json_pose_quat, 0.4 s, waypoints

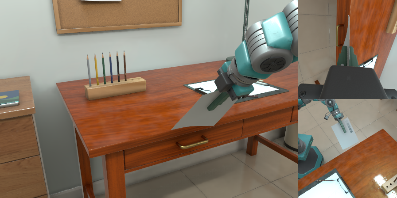R 595 -4 854, 47 -48 -74, 52 -53 67, 2. Camera 524 656 1113, 33 -88 -35, -94 -34 -2
{"arm": {"position": [0.595, -0.004, 0.854], "rotation": [0.332, 0.865, 0.351, 0.138], "gripper": 0.002}}

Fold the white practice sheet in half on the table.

{"arm": {"position": [0.606, -0.014, 0.813], "rotation": [0.316, 0.871, 0.354, 0.130], "gripper": 0.000}}
